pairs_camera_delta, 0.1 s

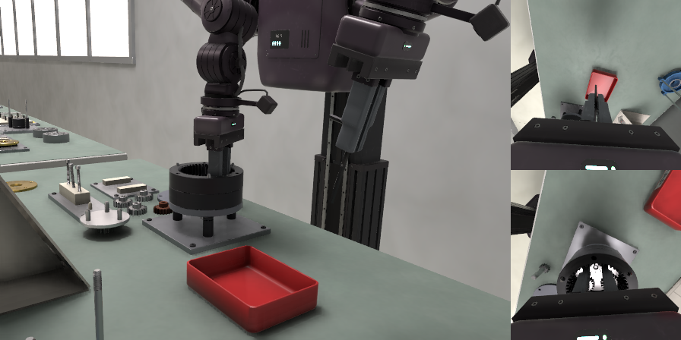R -64 23 802, -4 98 22, -34 19 -92, 21. L 104 -34 487, -23 90 38, -66 14 -74, 5. Base. Camera 293, 4 -97 -22

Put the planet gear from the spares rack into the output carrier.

R: position x=+0 y=-11 z=-2 rotation rx=-0.1 ry=+0.0 rz=+0.0 grip=+11 | L: position x=+0 y=+0 z=+0 grip=-5 | base forward=+0 left=+0 turn_left=+0.0
